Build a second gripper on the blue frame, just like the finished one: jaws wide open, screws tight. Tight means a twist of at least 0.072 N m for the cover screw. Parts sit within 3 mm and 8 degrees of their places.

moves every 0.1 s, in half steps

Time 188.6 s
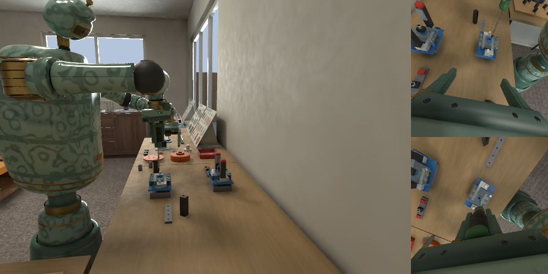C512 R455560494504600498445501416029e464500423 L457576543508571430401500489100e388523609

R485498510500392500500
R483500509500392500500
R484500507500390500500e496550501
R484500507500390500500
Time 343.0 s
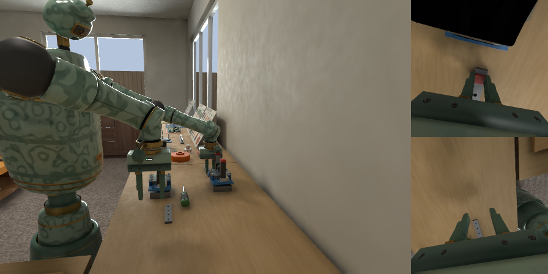C512 R467580408501600500401501485045e430498351 L510610544500600500401500485021e442532554

L500470500
L500440497
L487408485
L473390468
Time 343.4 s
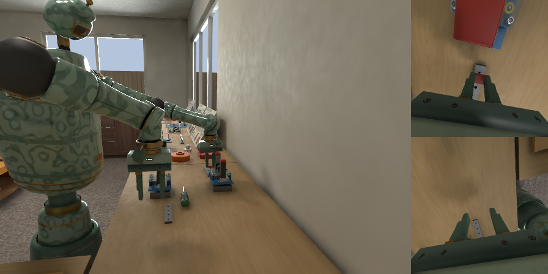C512 R467580408501600500401501485045e430498351 L509599543501600500401501484021e441528562

L457392449e493454555
L444406434e497454540
L432424418
L423440410
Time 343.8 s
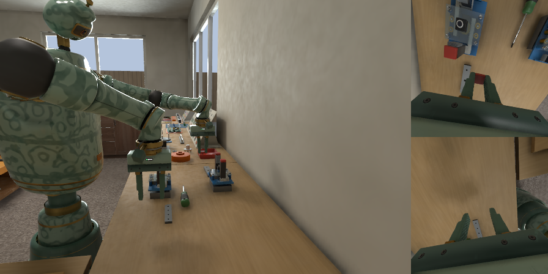C512 R467580408501600500401501485045e430498351 L500581532501600500401501484021e439520572

L419456400
L419468394
L419478392
L416484394
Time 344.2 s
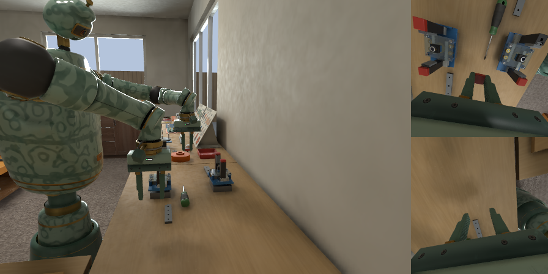C512 R467580408501600500401501485045e430498351 L482572508501600500401501484021e442515568

L416488394
L417494396499502501500
L424502406
L436512420
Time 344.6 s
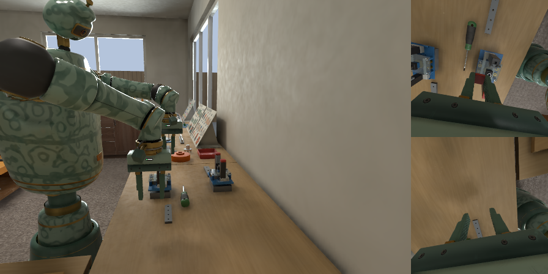C512 R467580408501600500401501485045e430498351 L467570489500600500401500485021e447513556

L457524447
L477532472
L491522489
hold
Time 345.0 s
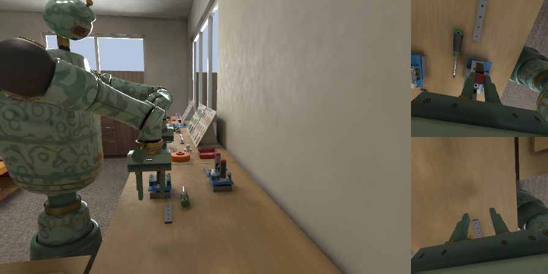C512 R467580408501600500401501485045e430498351 L460576478500600500401500485021e448516550

L499500499
hold
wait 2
L499504504501496499500
L499510507500494497500
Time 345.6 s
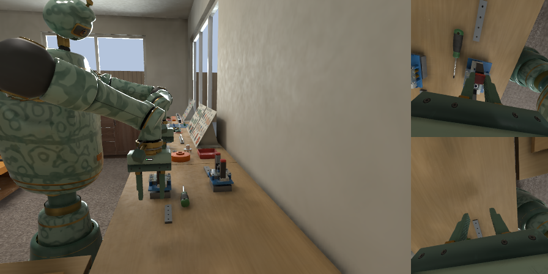C512 R467580408501600500401501485045e430498351 L459576478500600500401500484021e448516550

L499510507500496497500
L499508504
L499508501
L497510500
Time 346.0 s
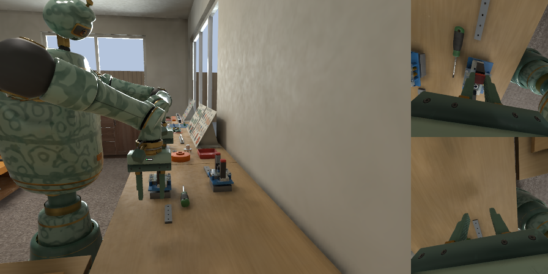C512 R467580408501600500401501485045e430498351 L459579479501600500402501482021e448518550

L497508500
hold
hold
L500498500
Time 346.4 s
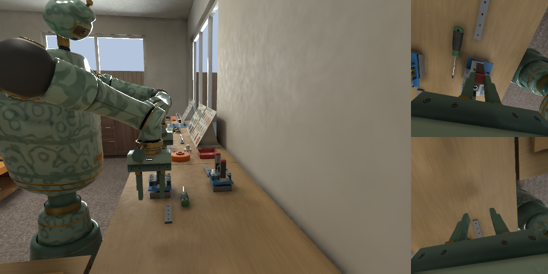C512 R467580408501600500401501485045e430498351 L459580479501600500402501482021e448518550

hold
hold
L499502501
L499504501
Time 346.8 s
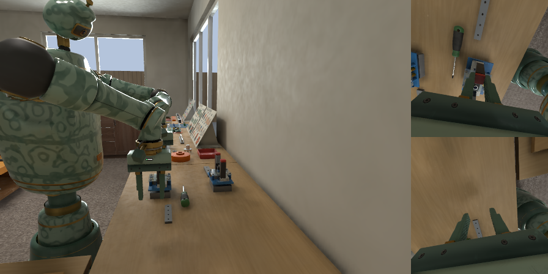C512 R467580408501600500401501485045e430498351 L459580479501600500402501482021e448518551

L500506503
hold
L499500501
L499498501
L499496501
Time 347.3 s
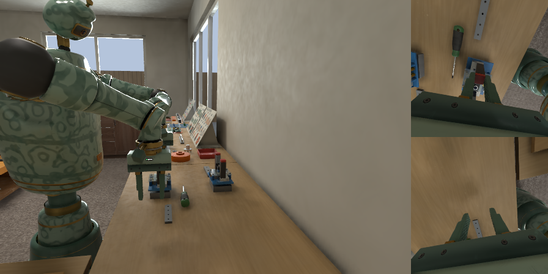C512 R467580408501600500401501485045e430498351 L459580480501600500402501482021e447519551

L500496500
hold
hold
hold
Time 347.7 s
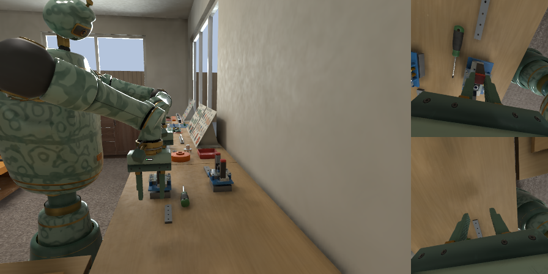C512 R467580408501600500401501485045e430498351 L459580480501600500402501482021e448518551

L499502496
L497504494500500500515
L497504494500500500511
hold
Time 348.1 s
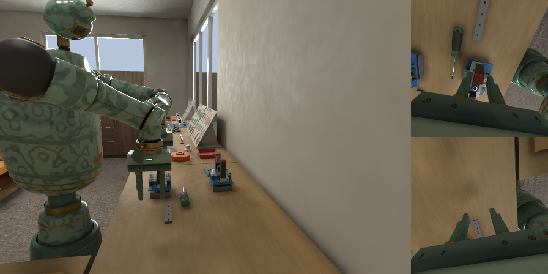C512 R467580408501600500401501485045e430498351 L459580479501600500402501483032e448519550

hold
L499494501500500500503
L499470501e501486501
L499442504500500500525
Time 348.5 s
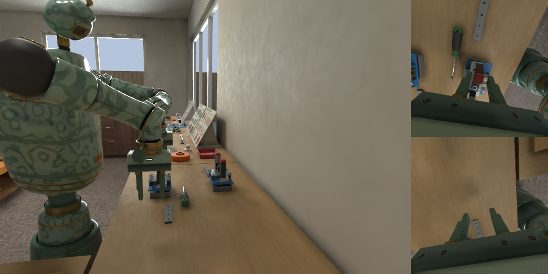C512 R467580408501600500401501485045e430498351 L459578479501600500402501483035e448518550

L497416514
L497406528500500503500
L496430544
L495466554
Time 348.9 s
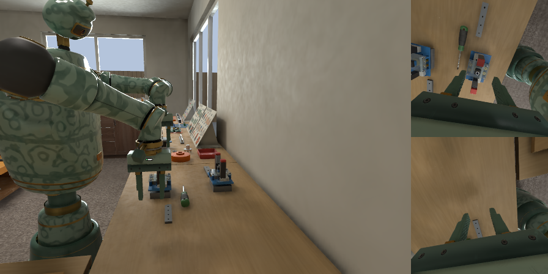C512 R467580408501600500401501485045e430498351 L458561484501600500402501483060e448505556

L495488537
L497496514
hold
hold
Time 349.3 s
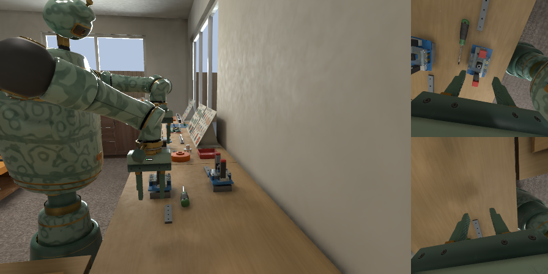C512 R467580408501600500401501485045e430498351 L458560489500600500402500483060e447504561

hold
hold
hold
hold
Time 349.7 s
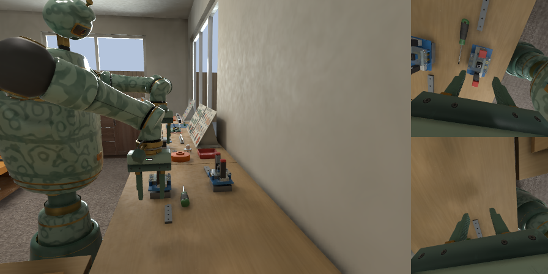C512 R467580408501600500401501485045e430498351 L458560489500600500402500483060e447504560

hold
hold
hold
hold
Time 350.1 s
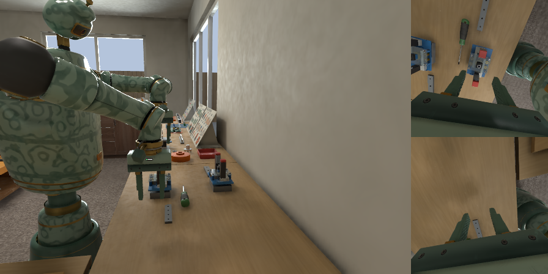C512 R467580408501600500401501485045e430498351 L458560489500600500402500483060e447504560

hold
hold
hold
hold
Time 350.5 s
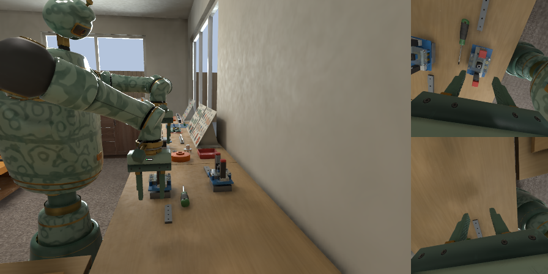C512 R467580408501600500401501485045e430498351 L458560489500600500402500483060e447504560

done
